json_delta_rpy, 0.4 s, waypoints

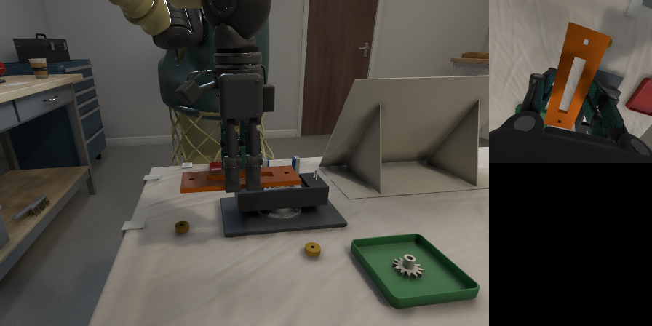R 761 -349 153, 0 0 -100, -93 38 0, 57. Base. Camera 1126 -552 334, -80 47 -37, 51 86 -1

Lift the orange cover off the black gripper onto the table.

{"arm": {"position": {"x": 29.7, "y": -55.4, "z": -57.2}, "rotation": {"roll": -0.2, "pitch": -0.3, "yaw": 0.0}, "grip": 0.41}, "base": {"forward": 0.2, "left": 0.0, "turn_left": 0.0}}
